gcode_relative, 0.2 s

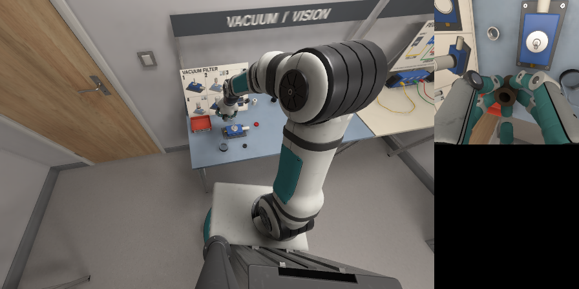R 569 188 155, 28 9 -96, -78 60 -17, 25, tips 0 -20 147, 19 -6 147, 13 17 147, -12 17 146, -19 -6 146. Camera 8 193 785, 50 4 -87, 8 -100 0

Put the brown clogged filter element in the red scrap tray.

G91 G1 X10.5 Y42.6 Z-6.4 A1.8 B1.3 C-3.5 S10.3
